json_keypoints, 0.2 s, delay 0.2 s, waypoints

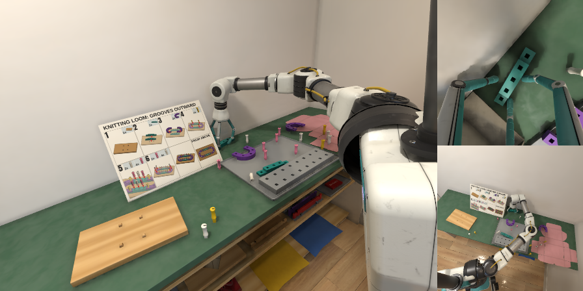R 657 -523 816, 14 -7 -99, -96 24 -15, 61, tips 0 -37 200, 32 18 200, -32 18 200. Base. Camera 159 288 1271, 48 -76 -44, -87 -49 -11
{"arm": {"points": [640.7, -513.8, 934.7, 695.9, -532.5, 822.2, 618.0, -512.7, 810.1], "thumb": [0.0, -37.4, 199.8], "index": [32.2, 18.2, 199.7], "middle": [-31.9, 18.2, 199.7]}, "base": [0.0, 0.0, 0.000]}

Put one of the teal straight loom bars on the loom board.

{"arm": {"points": [640.4, -514.1, 934.0, 687.3, -530.1, 820.3, 626.7, -515.5, 810.7], "thumb": [0.0, -26.1, 199.8], "index": [22.5, 13.2, 199.8], "middle": [-22.3, 13.2, 199.6]}, "base": [0.1, 0.1, 0.000]}
